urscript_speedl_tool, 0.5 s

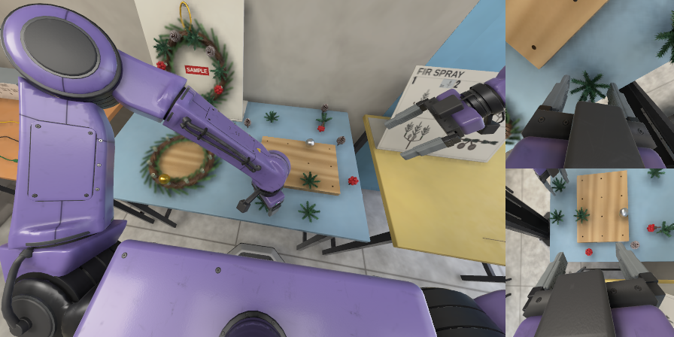R 381 335 293, -57 82 1, 2 0 100, 94. L 41 536 193, 0 100 0, 52 0 -85, 72. Base. Camera 570, 0 86 52, 100 0 0

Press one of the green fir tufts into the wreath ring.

speedl(in_tool([0.000, 0.000, 0.000, 0.00, 0.00, 0.00]), a=5) # right
rq_move(0) # right
speedl(in_tool([0.001, 0.000, -0.018, 0.00, 0.00, 0.00]), a=5) # left
rq_move(83) # left
set_base([0.000, 0.000, 0.000])
